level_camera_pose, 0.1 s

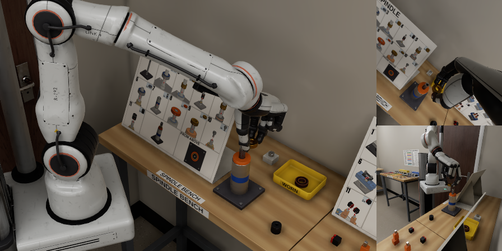R 174 861 1100, 2 100 2, 55 -3 83, 26, tips 22 42 176, 33 90 178, 9 89 178, -14 61 79, -31 59 72. Base. Camera 1078, 0 60 80, 100 -1 0
R543715525502600502555497583026t500500500i500500500m500500500r500500500l500500500 B500500500

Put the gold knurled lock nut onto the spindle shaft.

R540717531501600504554497584012t500517495i499493498m500490496l501500500
